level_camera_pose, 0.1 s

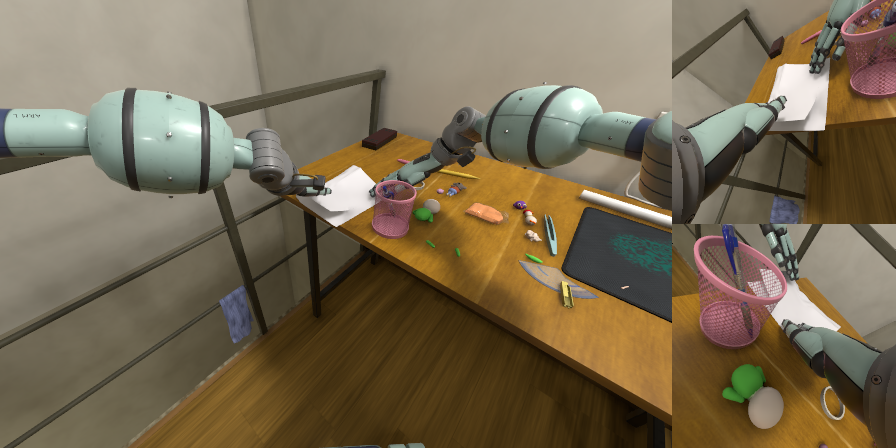R 190 383 557, 10 99 -3, -91 11 39, 29, tips 55 104 74, 27 143 97, 4 153 102, -17 145 97. L -69 365 474, 0 100 0, -20 1 -98, 29, tips 56 -104 75, 26 -141 100, 5 -153 102, -18 -145 98. Camera 1124, 0 62 78, 100 0 0
R548596389510599497409511539029t500500500i500500500m500500500r500500500 L483591368500600500480501402029t500500500i500500500m500500500r500500500

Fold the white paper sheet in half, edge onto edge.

R548598389514599494409516538014t501500500m500487512r500499501 L482596369500600500480500402029t500501501i501497495
